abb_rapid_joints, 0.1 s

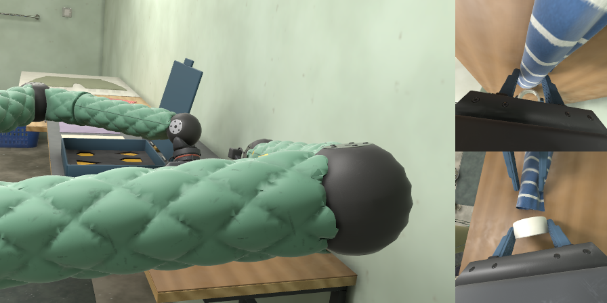R joints 105 29 -105 106 -57 49 139, 690 131 46, -15 55 -82, 96 27 0, 63. L joints 93 64 -92 118 111 -65 -40, 673 238 25, 0 -54 -84, 100 0 0, 47. Torso joints 484. Camera 215 -846 476, 43 87 -24, 90 -41 11
T_ROB_R: MoveAbsJ [104.7,28.6,-104.9,106.2,-57.3,49.1,139.0], vmax, fine, tool0;
T_ROB_R: g_MoveTo 62.9;
T_ROB_L: MoveAbsJ [93.3,63.9,-91.9,118.1,111.0,-65.0,-40.3], vmax, fine, tool0;
T_ROB_L: g_MoveTo 47.3;
Set_torso [483.9];

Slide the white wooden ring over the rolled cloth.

T_ROB_R: g_MoveTo 58.1;
T_ROB_L: MoveAbsJ [93.6,63.3,-92.4,118.2,109.4,-66.0,-39.2], vmax, fine, tool0;
